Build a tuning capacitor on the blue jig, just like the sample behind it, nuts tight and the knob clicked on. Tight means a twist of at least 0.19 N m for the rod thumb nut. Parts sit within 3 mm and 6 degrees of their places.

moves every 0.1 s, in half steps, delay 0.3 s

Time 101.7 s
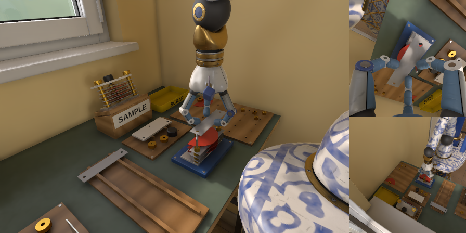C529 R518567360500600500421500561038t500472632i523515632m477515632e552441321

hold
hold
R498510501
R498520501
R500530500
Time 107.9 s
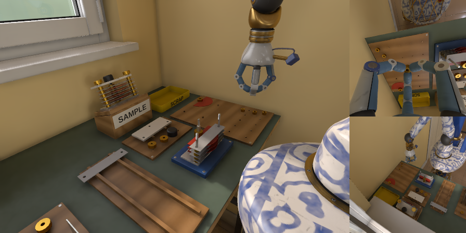C529 R551560386500600501402500483009t500486631i511506632m489506632e562441328

R404496405498522501500
R405494409498522501500
R411498417498518501500
R421504425498516501500
R439512441497514502500
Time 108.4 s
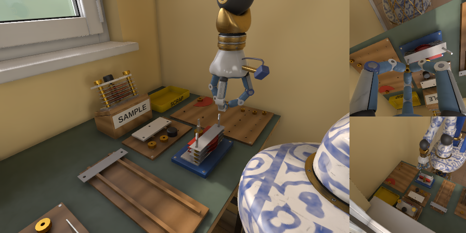C529 R526559361501600501400501503009t500486631i511506632m489506632e562439317

R456522456497510502500
R477524476
R490522490499502503500
R496514498
Rt500506496i492495495m508494494
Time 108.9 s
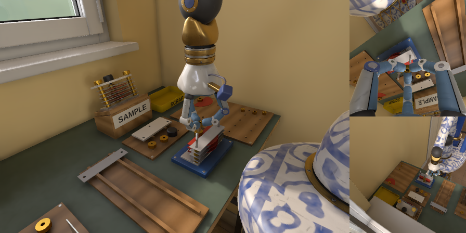C529 R511563348501600500401501513009t500486631i511506632m489506632e555440317

hold
hold
R499502503
R499508505
R500512504
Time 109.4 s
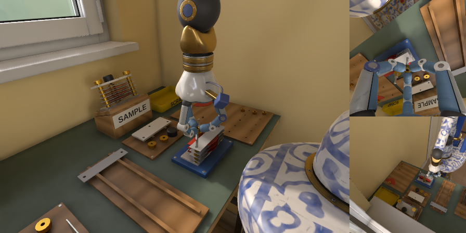C529 R511565347500600500401500514009t500486631i511506632m489506632e554440318

R501516502
R500524500
R500530500
R500532500
R498532501
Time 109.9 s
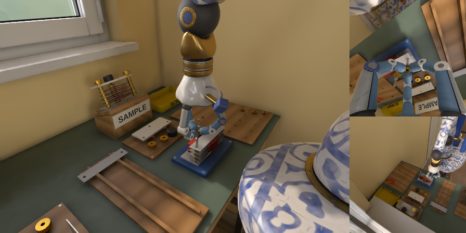C529 R511569348500600500401500514009t500486631i511505632m489506632e550441320

R498524501
R500516500t500505497i494497496m506495496
R500508500t500502499i498499499m502498499
Rt500499500i501500500m499500500
Rt500499500i501501500m499501500
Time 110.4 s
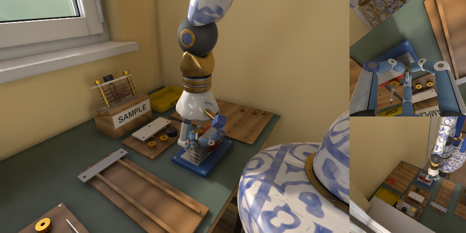C529 R511577348500600500401500514010t500486631i511505632m489506632e545444324

Rt500498500i501501500m498501500
Rt500498500i502501500
Rt500496500i503502500m497502500
Ri503502500m497502500
Rt500499501i503502500m497502500
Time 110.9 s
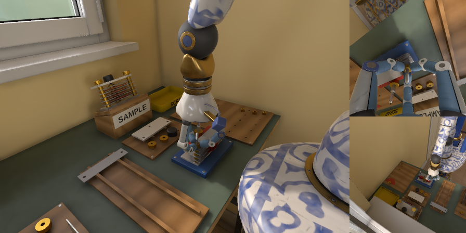C529 R511577348500600500401500514014t500483631i513507632m487507633e544444324

Rt500500501i502502500
R500498500t500500501
R500486500m499501500
R500468500t500499500
R502444503
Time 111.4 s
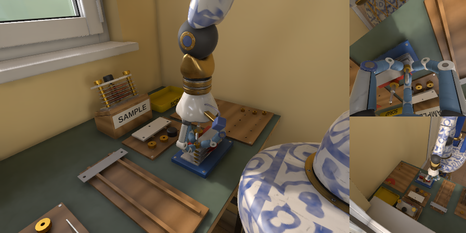C529 R511576348500600500401500514022t500481632i517509632m483509633e544444324

R506430510
R519436529500496500500
R534458552499492498500
R551480577499488498500
R562494596502486499500
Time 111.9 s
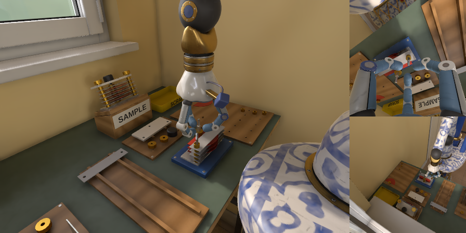C529 R512562351499600500401499512023t500480632i517510632m483510633e556440317

R570502603502486499500
R575502607502486499500
R576500609501484497500
R573500608502484499500
R573502608502486499500
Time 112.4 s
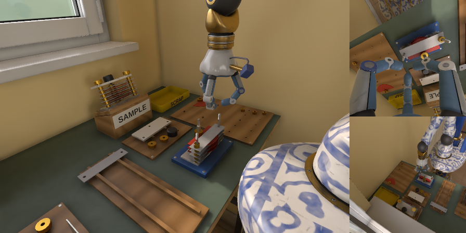C529 R530560376499600500400499500023t500480632i517510632m483510633e558441325

R575506607502486499500
R572518606502484499500
R568536599503486498500
R555562577502490499500
R541582555502492499500
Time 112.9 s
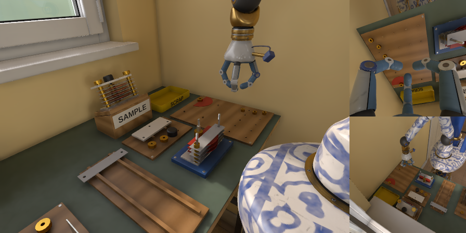C529 R552563407500600499401499484023t500480632i517510632m483510633e558447343

R524584535
R513574518504498500500
R505552509
R501530502
R502514499
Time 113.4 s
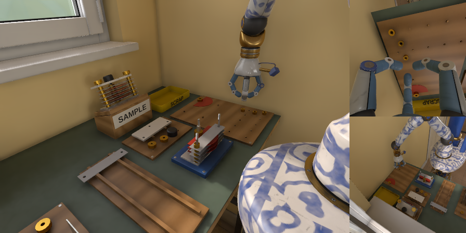C529 R560581418500600499402500479023t500480632i517510632m483510633e560459361

R502504499500500500500
R500500500
hold
R500502500
R500512500
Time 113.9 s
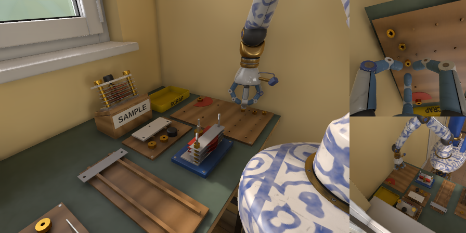C529 R561585418500600500402500479023t500480632i517510632m483510633e560461364

R500522500e492512509
R500526500
R500522500t500503500i498499500m502499500
R499514498t500505500i496498500m504498500
R500508500i496498500m504498500
Rt500504500i496498500m504497500
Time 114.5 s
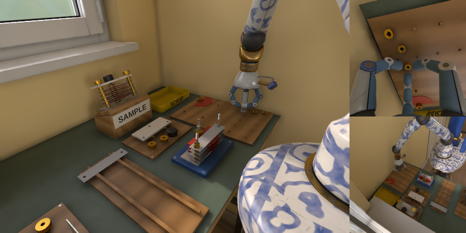C529 R561590418500600500402500479023t500480632i517510632m483510633e559464366

R500500500t500503501i496498500m504497500
Rt500503501i496497500m504497500
R500498500t500500499i498499498m502499498
R500488500t500503497i494497495m506497495
R500470500t500506495i491495492m510495492
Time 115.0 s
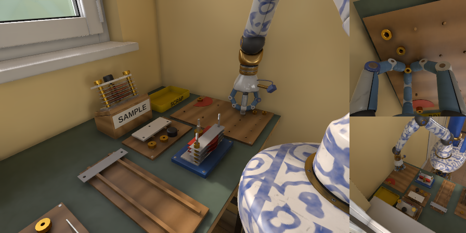C529 R560591418500600500402500479012t500486633i512507633m487507633e559465367

R499444498t500507495i490495493
R497420495i491495494
R488402484500504500500
R479400468500506500500
R464416445498512501500
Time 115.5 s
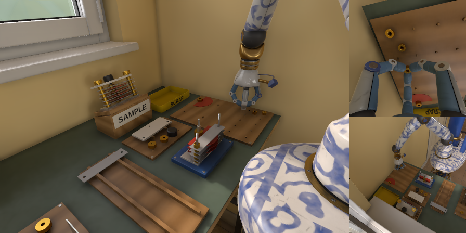C529 R560579418500600500402500479009t500487631i511506631m488506632e559458360

R450442425497516499500
R441470412497518499500
R433490402498520501500
R431500399497520499500
R433500398497522499500
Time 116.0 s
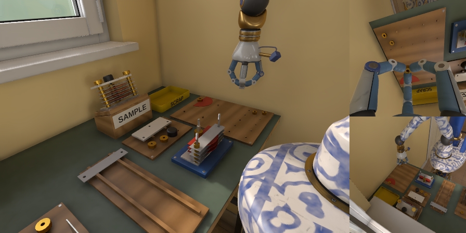C529 R549560402500600501400500491009t500487631i511506631m489506632e558445339

R439500406498520501500
R449502419498516501500
R459512436498512501500
R473522456498510501500
R486522476
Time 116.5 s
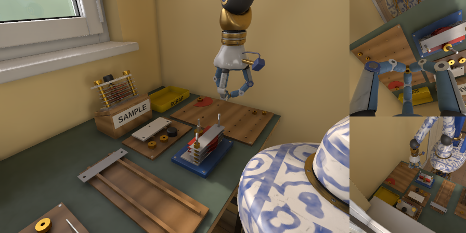C529 R532560376500600501400500509009t500487631i511506631m489506632e558440324

R495520491
hold
hold
hold
R500500500
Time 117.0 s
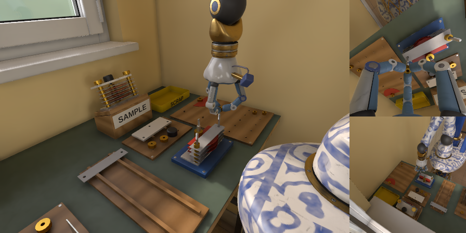C529 R528565370500600500401500513009t500487631i511506631m489506632e556441325

hold
R501504502
R501508502
R501512502
R501516502
